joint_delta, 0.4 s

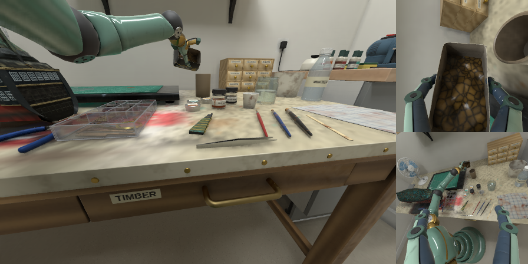R joints 133 23 -23 75 106 -114 125, 322 -83 488, 29 77 -57, 79 -53 -31, 83, tips 0 -50 96, 0 49 97. L joints 81 64 -52 77 37 -47 46, 602 455 162, 87 34 -34, -28 -22 -93, 61, tips 0 37 96, 0 -34 97. Torso joints 187. Head 36 23. Camera 117 56 90, 74 54 -40, 59 -81 0

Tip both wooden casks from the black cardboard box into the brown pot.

R500500500501500500500500 L499503487502486523452485t500463492i500546480
